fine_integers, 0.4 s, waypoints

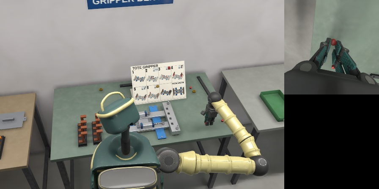R 473 -601 71, 0 -2 -100, 100 8 0, 15. Base. Camera -804 13 1568, 73 -8 -68, -9 -100 2
47292,-60061,7104,21270,22963,-176,1476,0,0,0

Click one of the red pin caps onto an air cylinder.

49201,-45876,9052,21283,22987,-128,784,-11,1,-5
